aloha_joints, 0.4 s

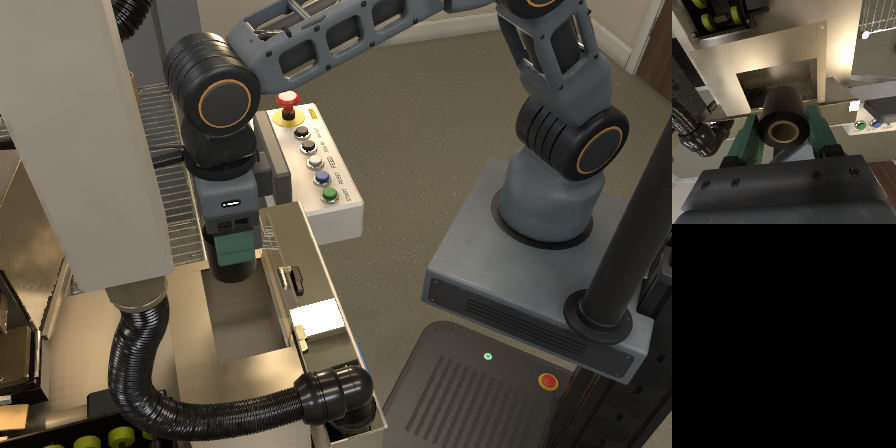R joints -56 25 80 0 73 10, 345 416 1095, 1 2 -100, 71 -71 0, 53. Torso joints 505. Camera 25 780 1583, 32 -63 -71, -88 -47 1
[-0.969, 0.440, 1.397, 0.000, 1.281, 0.182, 0.56, 0.505]

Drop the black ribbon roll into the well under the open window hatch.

[-0.970, 0.499, 1.535, 0.000, 1.085, 0.183, 0.46, 0.505]
